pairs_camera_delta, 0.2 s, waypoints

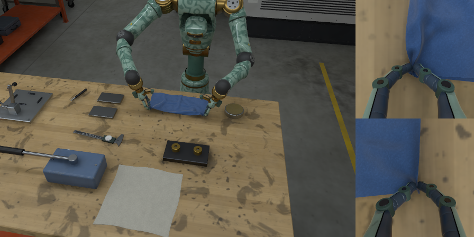R -137 -55 1455, 38 73 57, -16 65 -74, 0, tips 0 -3 98, 0 7 98. L 129 -24 1421, -37 64 67, 18 -66 73, 0, tips 0 3 97, 0 -8 98. Camera 1829, 0 -75 -67

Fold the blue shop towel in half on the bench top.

R: position x=-2 y=+11 z=-9 rotation rx=+0.2 ry=+0.1 rz=+0.5 thumb thumb_x=+0 thumb_y=+10 thumb_z=-5 index index_x=+0 index_y=-15 index_z=-7 | L: position x=-3 y=+11 z=-9 rotation rx=-0.4 ry=+0.1 rz=-0.6 thumb thumb_x=+0 thumb_y=-10 thumb_z=-5 index index_x=+0 index_y=+13 index_z=-6
